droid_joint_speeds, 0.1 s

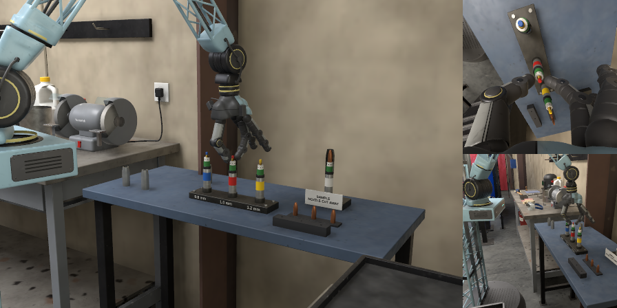R joints 27 29 16 115 -12 33 3, 650 -143 153, 8 0 -100, 99 -11 8, 17, tips 0 -21 176, 30 107 170, 0 19 178, -30 111 168. Torso joints 560. Camera -339 -1160 449, 68 70 -20, 72 -69 0

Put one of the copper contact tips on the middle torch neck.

[0.00, -0.02, 0.01, -0.01, 0.01, 0.03, -0.01, 0.87, 0.000, 0.000, 0.000, 0.000, 0.027, -0.021, 0.000, 0.000, 0.000, 0.000, 0.015, -0.016, 0.000]
